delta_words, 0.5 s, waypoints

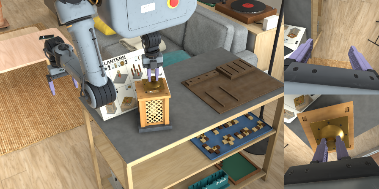R 6 877 1347, 0 100 1, 99 0 11, 25. L -390 834 1230, 0 100 0, -88 0 -48, 94. Base. Camera 1966, -3 59 81, 100 5 0

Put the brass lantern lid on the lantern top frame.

R left 5 down 1 near 3 tipaway 0 close 25 L right 0 tipaway 0 B500500500
